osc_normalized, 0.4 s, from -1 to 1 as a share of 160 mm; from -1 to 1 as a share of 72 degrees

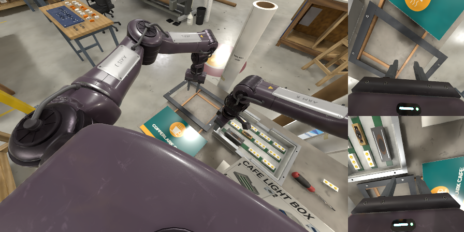R 475 -35 1011, 0 0 -100, -94 34 0, 55. L 607 200 1037, -10 -3 -99, -25 97 0, 42. Base. Head 32 60. Camera 115 35 1587, 42 26 -87, 52 -85 0

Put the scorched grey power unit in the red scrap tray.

[-0.003, 0.000, 0.001, 0.000, 0.000, 0.000, 0.00, -0.003, 0.001, 0.001, 0.000, 0.000, 0.000, 0.23, 0.134, -0.664, 0.037, 0.000, 0.000]
